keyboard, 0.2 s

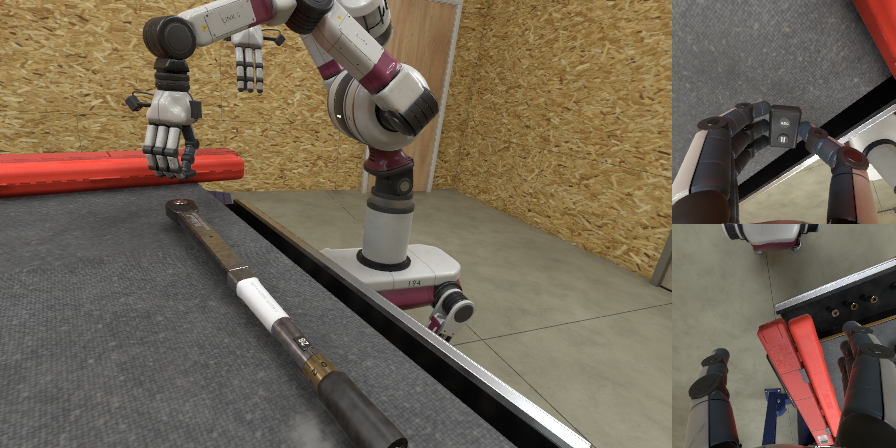R -232 20 1061, 0 100 0, 31 0 -95, 126, tips 0 -75 145, 23 74 147, 0 74 147, -23 74 147. L -301 180 747, 0 100 0, 23 0 97, 31, tips 0 25 145, 23 -24 146, 0 -24 146, -23 -24 146. Camera 447, 3 34 94, 100 -8 0

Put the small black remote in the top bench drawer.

L> d14 r1 s2 e8 x14
